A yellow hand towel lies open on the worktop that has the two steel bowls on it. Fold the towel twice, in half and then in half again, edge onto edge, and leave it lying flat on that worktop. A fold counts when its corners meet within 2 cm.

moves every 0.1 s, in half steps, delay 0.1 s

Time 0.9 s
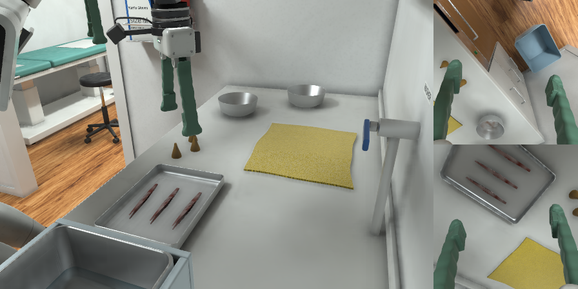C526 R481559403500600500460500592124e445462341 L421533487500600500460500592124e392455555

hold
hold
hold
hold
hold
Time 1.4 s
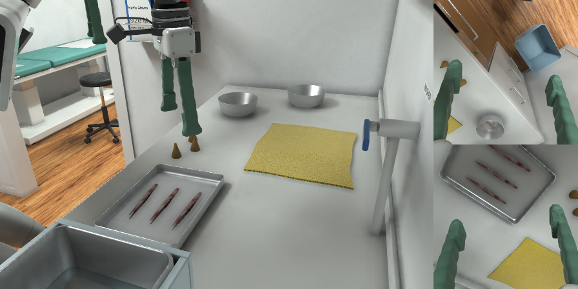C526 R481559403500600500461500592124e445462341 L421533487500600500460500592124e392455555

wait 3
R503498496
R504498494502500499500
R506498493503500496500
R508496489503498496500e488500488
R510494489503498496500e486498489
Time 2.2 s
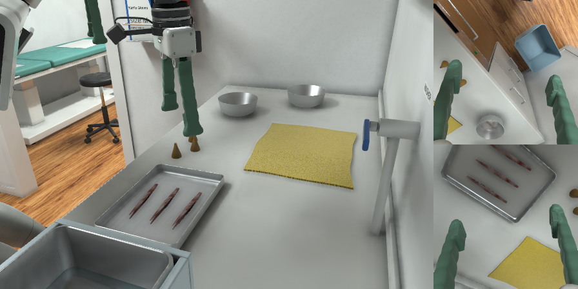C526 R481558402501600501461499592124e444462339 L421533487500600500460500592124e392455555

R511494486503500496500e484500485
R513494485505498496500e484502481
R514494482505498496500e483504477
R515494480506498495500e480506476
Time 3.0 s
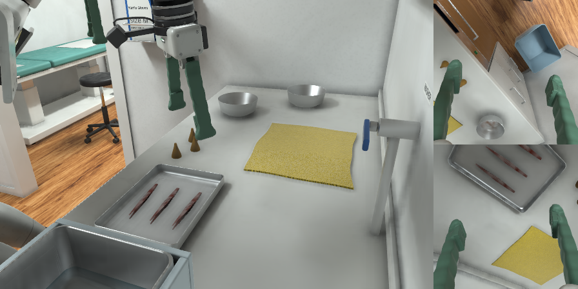C526 R487556395507599509458495590124e437464330 L421533487500600500460500592124e392455555

R517494475507496492500e476516467
R516496473507496492500e473518466
R519498474509494491500e473520466
R519498475508494489500e473522466
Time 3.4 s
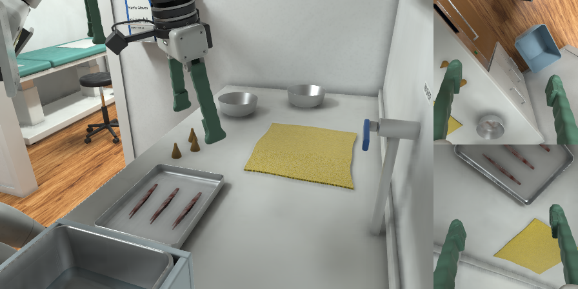C526 R491555390513598515455492589124e431468323 L421533487500600500460500592124e392455555

R518500476508494489500e475526465
R518502476508494489500e475530465
R518502476510492489500e473532466
R517506479510492489500e476534467
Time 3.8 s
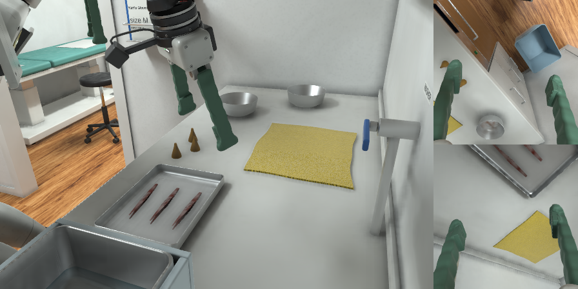C526 R494555385519596523450490586124e426473316 L421533487500600500460500592124e392455555

R518506483510490489500e481538469
R517508485510490489500e485542472
R517510490510490489500e485544472
R519512493509488487500
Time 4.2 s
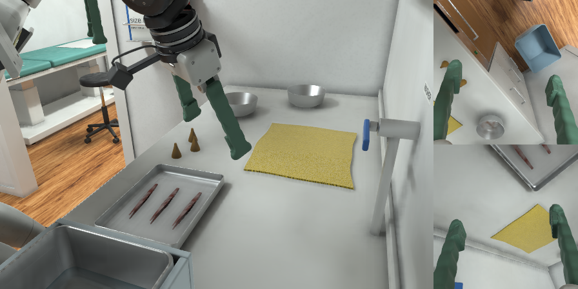C526 R498556381525592532443487581124e421482309 L421533487500600500460500592124e392455555

R518514496507488488500
R518514500507488488500
R520514504508486485500e495550480
R519514509508484485500e500554480
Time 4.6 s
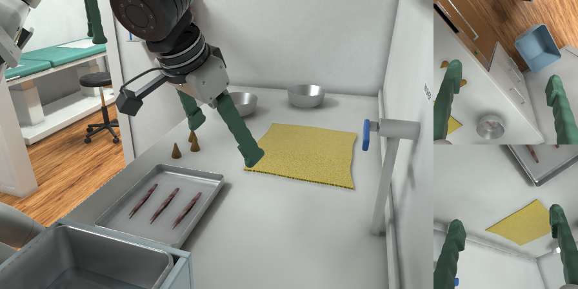C526 R502559380529587540434488574124e419491304 L421533487500600500460500592124e392455555

R519516513508484485500e504552485
R519516518507486486500e508548489
R520516524507484486500e512548492
R519514526506484484500e511544495
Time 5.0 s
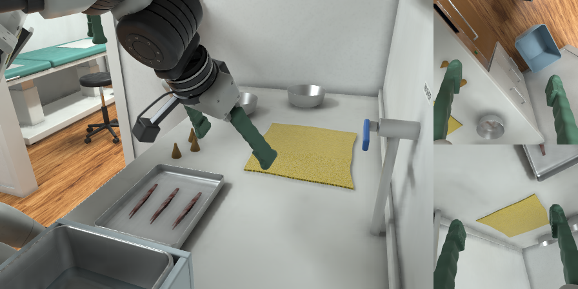C526 R506562383533581549425491565124e420502301 L421533487500600500460500592124e392455555

R518512529506482484500e514542498
R520510533503482483500e520542500
R519510535503482483500e521538503
R518508538503482483500e523536507
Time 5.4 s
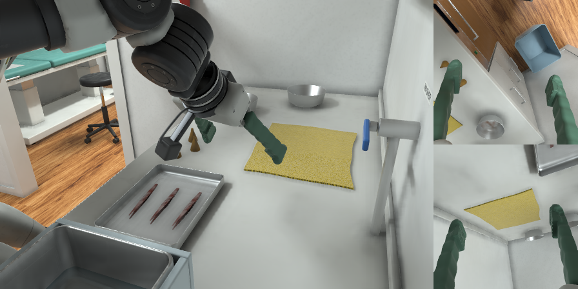C526 R510565389535575557416498554124e423512300 L421533487500600500460500592124e392455555

R519506540501484484500e525530506
R518506543501484484500e526524508
R518504543500482482500e527522510
R515502542500482482500e527522510
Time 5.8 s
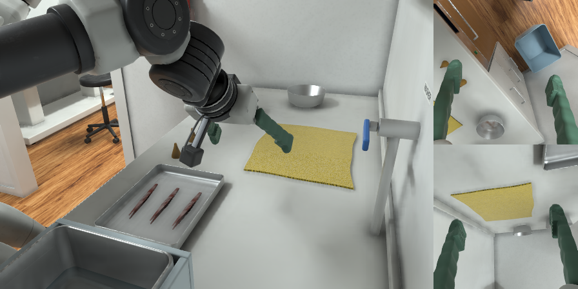C526 R514566397536570562410508543124e429518302 L421533487500600500460500592124e392455555

R513500542499482483500
R513498542499484483500
R512498541497484484500
R512498541497484484500
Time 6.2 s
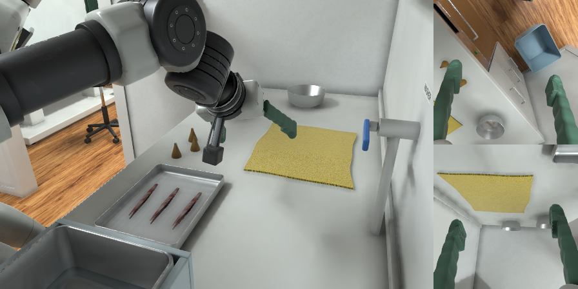C526 R518566406536565566407520531124e435522304 L421533487500600500460500592124e392455555

R513496538497486484500
R510496535497486484500e521502512 Le500500500
R509496533497486484500e520498510
R510492535497486484500e521498512
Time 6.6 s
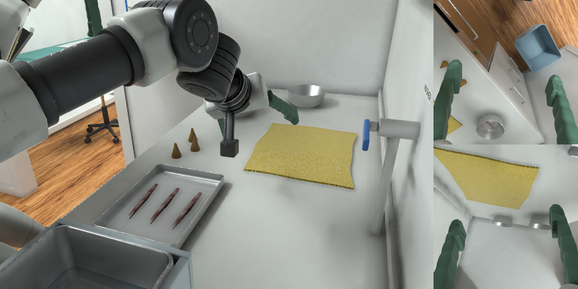C526 R520566414536563569407531520124e440525307 L421533487500600500460500592124e392455554

R507494534496488486500e521498512
R506496528497490488500e518498511
R507494525497490488500e518498511
R507496523495492489500e516494510
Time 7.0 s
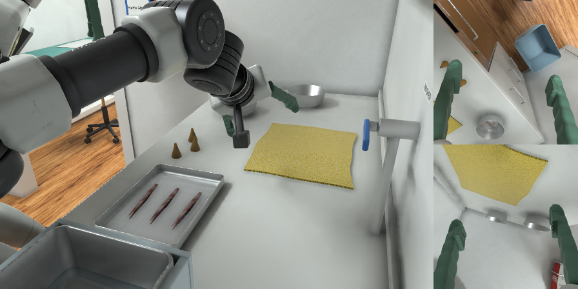C526 R522564421536561570410542510124e445524310 L421533487500600500460500592124e392455554

R506494522495492489500
R504494518498492490500
R504498514498494492500
R503498512497496493500
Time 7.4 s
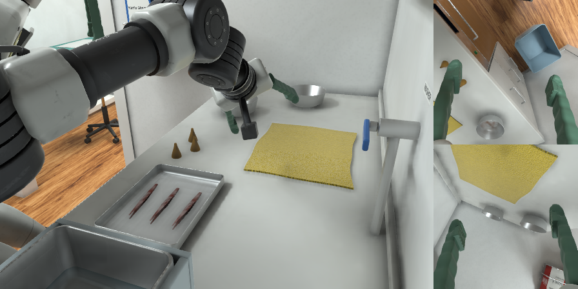C526 R523563426536560571413549503124e448523312 L421533487500600500460500592124e392455554

R502496510497496495500
R502496510498496496500e506492504
R501498506498498496500e503490501
R502498504
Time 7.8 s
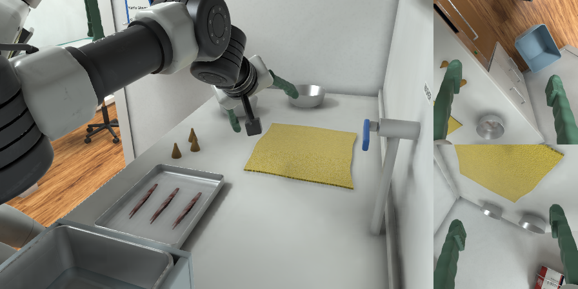C526 R524563428536560571415552499124e450523314 L421533487500600500460500592124e392455555

hold
R500500500500498500500
hold
hold
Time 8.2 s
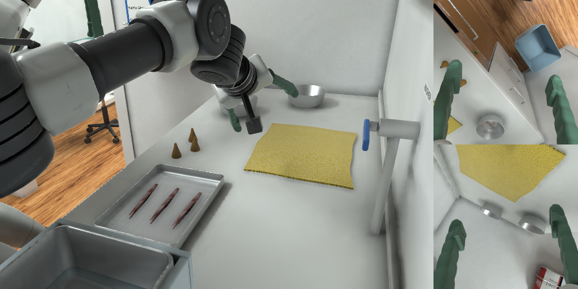C526 R524563429537560571415553499124e450522314 L421533487500600500460500592124e392455555

R518508516482486504494
R534514530464472508489
R541516540456468510500
R537518538454468506500
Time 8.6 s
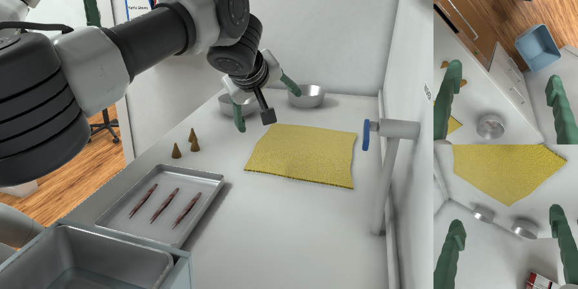C526 R527564431528569566415550483122e460519322 L420533487500600500460500592124e392455554

R534516535455468503494e580434633
R533512533456470501500e562420637
R536510530457470498494e548422645
R539512531458470495500
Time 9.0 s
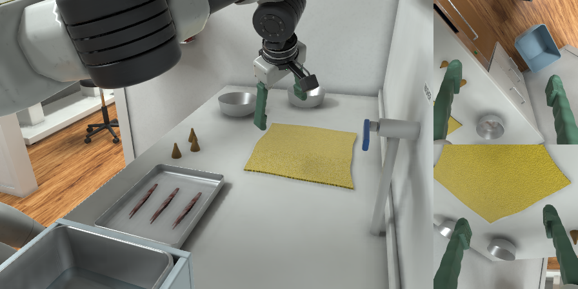C526 R535568438512588546421537450107e477506349 L421533487500600500460500592124e392455554

R539514531458472491500
R539512531457470487494e510452654
R539510532457468485500e500460661
R543510535457468483494
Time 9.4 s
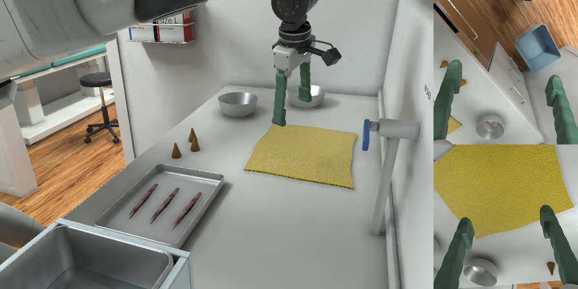C526 R543571445509597521437522426096e482495381 L421533487500600500460500592124e392455554

R547514535455466479500
R547514533459468477500
R530506521473480484500
R512500507
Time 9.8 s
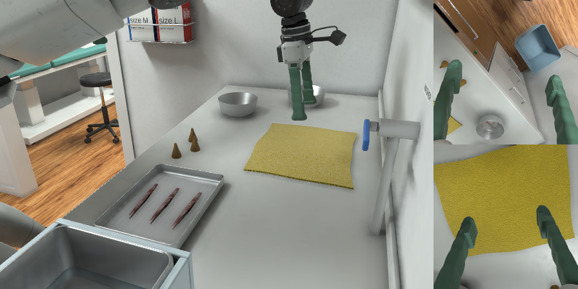C526 R553573452519598495459503409090e479494414 L421533487500600500460500592124e392455554

hold
hold
R500528504499498498493e504500485
R499556507499498498486e509510481
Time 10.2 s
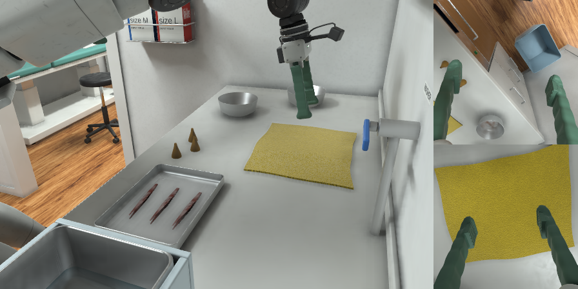C526 R554573453523597490462500408090e478495419 L421533487500600500460500592124e392455555

R497570504500500500500e511520482
R499566503502500499482e514528482
R498564501
R498560501
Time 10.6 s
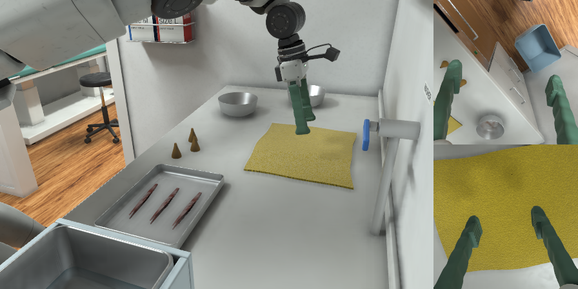C526 R554586454523597490462500407072e480499416 L421533487500600500460500592124e392455555

R500550500
R502536499
R500520500
hold
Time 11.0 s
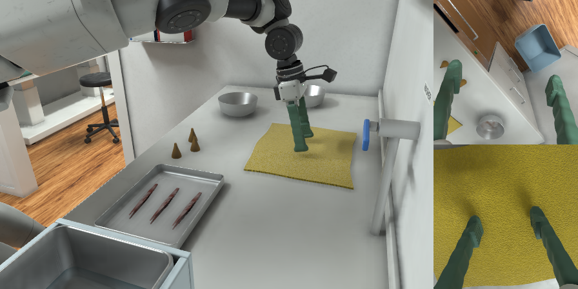C526 R554597454524597491462500407072e482505414 L421533487500600500460500592124e392455555

hold
R500500500
R502504499
R502506499
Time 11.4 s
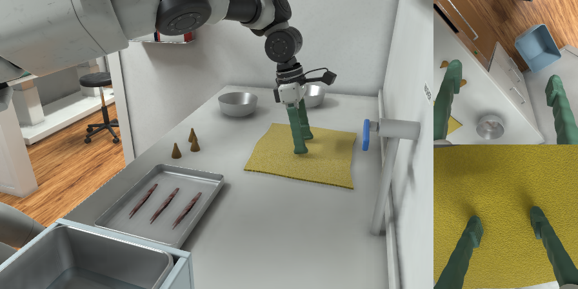C526 R554597454524597491462501407072e482505414 L421533487500600500460500592124e392455555

R500506500
R500504500
R502506499
R502506499500500500490
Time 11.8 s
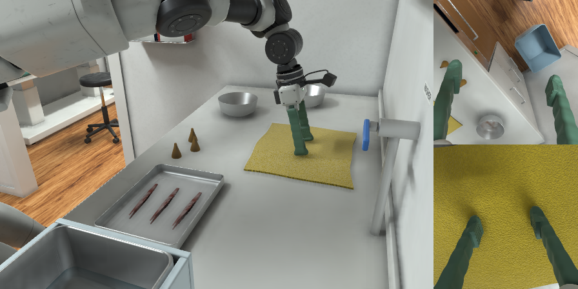C526 R554598454524597491462501407072e482506414 L421533487500600500460500592124e392455555

R502504499500500500490
R502506499500500500490
hold
R502508499500500500496
